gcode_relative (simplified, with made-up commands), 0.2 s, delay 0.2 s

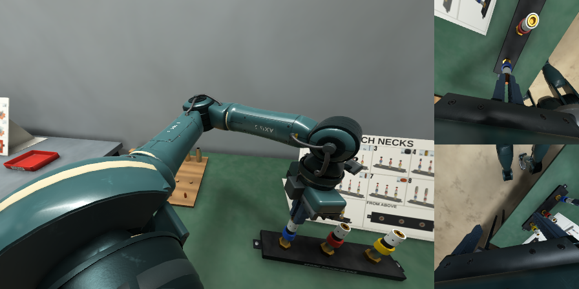R 300 -185 341, 0 0 -100, 0 100 0, 110. L 365 107 161, 1 0 -100, -63 -77 0, 8. Base. Head 50 32. Camera 87 69 487, 55 65 -53, 77 -64 0

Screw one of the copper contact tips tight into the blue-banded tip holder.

T2 G91 G1 X0.0 Y0.0 Z0.0 A-0.1 B0.0 C-23.1 S0.0
